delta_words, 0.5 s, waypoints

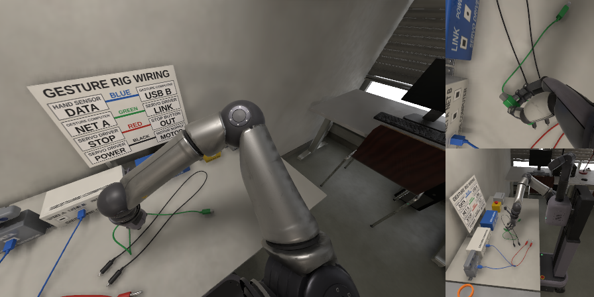R -300 467 187, -81 57 15, 57 82 -3, 9, tips 13 29 104, 20 51 105, 5 50 105, -8 36 47. Base. Camera 558, 0 69 73, 100 0 0

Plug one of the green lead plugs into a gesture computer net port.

R left 85 down 24 away 4 tipnear 6 ccw 29 tipleft 25 close 9t501520492i499489496m500490495r500500500 B500500500
